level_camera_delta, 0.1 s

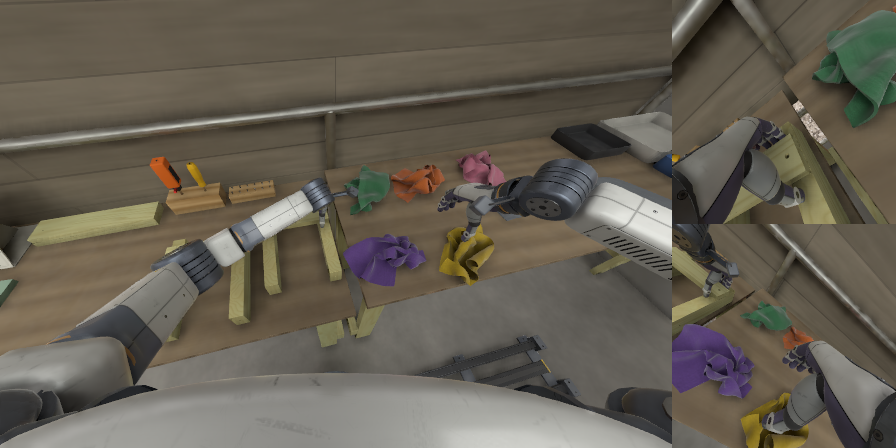R 290 432 347, 0 100 0, -26 0 97, 81, tips 15 -1 124, 21 95 126, 4 95 125, -12 96 122, -28 96 106. L -58 605 517, -1 100 0, 22 0 -98, 76, tips 15 -1 125, 21 -92 126, 4 -92 126, -12 -93 122, -28 -94 107. Base. Head 0 52. Camera 684, 0 79 62, 100 0 0

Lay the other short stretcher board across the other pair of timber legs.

R500500500t500499500i500500500m501501500r500500500l500499500 L502501500500500500499t500500500i500499500m500500500r500499500l500500500 E499500
